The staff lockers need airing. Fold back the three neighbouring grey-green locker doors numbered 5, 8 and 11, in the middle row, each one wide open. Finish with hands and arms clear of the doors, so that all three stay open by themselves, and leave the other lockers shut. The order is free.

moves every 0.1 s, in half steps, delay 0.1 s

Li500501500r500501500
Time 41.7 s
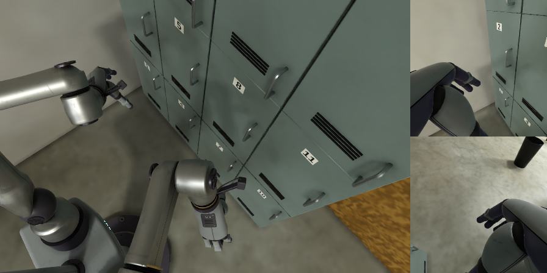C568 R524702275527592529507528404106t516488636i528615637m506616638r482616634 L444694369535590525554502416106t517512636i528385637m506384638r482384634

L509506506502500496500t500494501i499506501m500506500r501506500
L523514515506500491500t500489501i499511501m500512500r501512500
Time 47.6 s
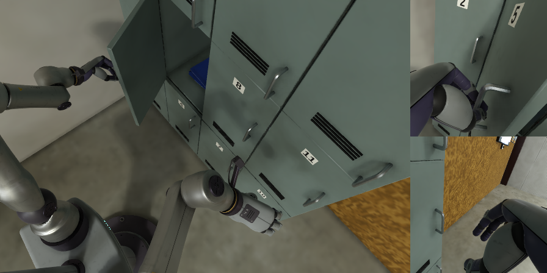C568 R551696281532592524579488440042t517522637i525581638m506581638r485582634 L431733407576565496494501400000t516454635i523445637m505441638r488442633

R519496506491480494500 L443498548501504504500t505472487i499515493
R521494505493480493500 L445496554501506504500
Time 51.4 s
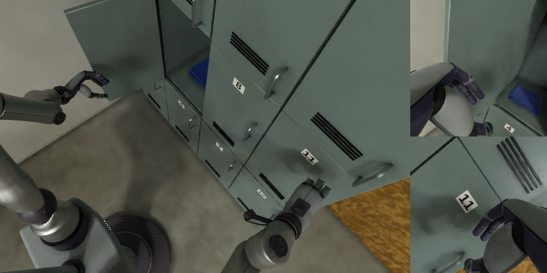C568 R582696287551584517547456577042t517522637i525581638m505581638r485582634 L418744399573567512511507401042t516478636i525419638m505419638r485419634

R510514497490474490500 L586502475498498494500
R510518497489474488500 L587500474498496494500
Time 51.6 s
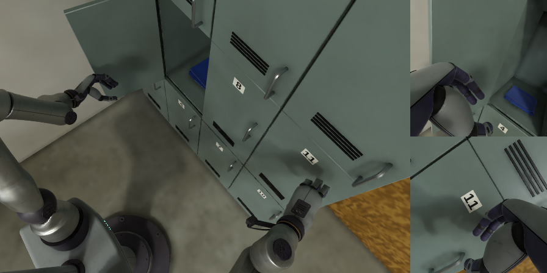C568 R583698287553583518538458582042t517522637i525581638m505581638r485582634 L427744397574566514512507401042t516478636i525419638m506419638r485419634

R508520497489476488500 L593496472499496496500
R507520495491476487500 L596496468500496497500
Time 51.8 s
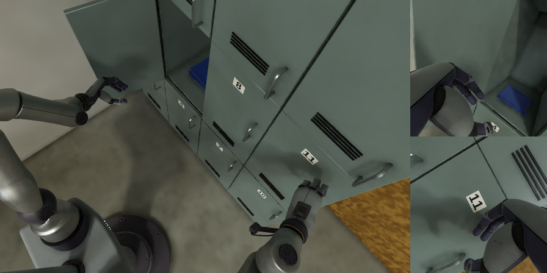C568 R584700287555581520527460588042t517522637i525581638m505581638r485582634 L437744394575564514514506401042t516478636i525419638m505419638r485419634

R508520494491476487500 L599494466499494498500
R507522495491476487500 L599492463498494497500
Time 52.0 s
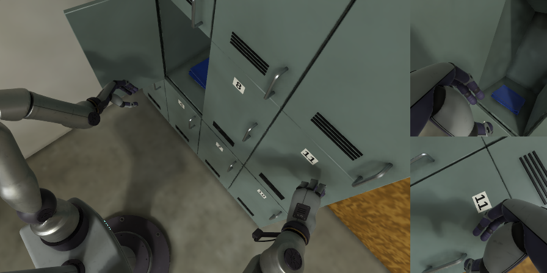C568 R585702286557579522517462591042t517522637i525581638m505581638r485582634 L448744391576563516516506401042t516478636i525419638m506419638r485419634

R504524495491476487500 L598490462498494497500
R504524495491476487500 L599488459499492498500
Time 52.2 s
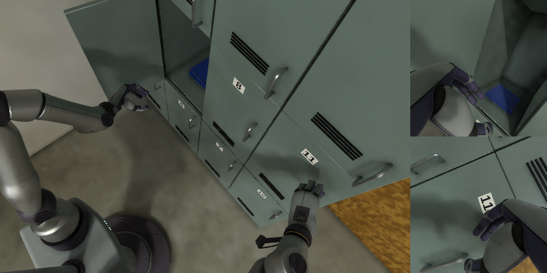C568 R586704286559577524507465593042t517522637i525581638m506581638r485582634 L459743387576563518518505402042t516478636i525419638m505419638r485419634

R505524494491476487500 L599486456499492498500
R504526495491474487500 L598484455497492500500
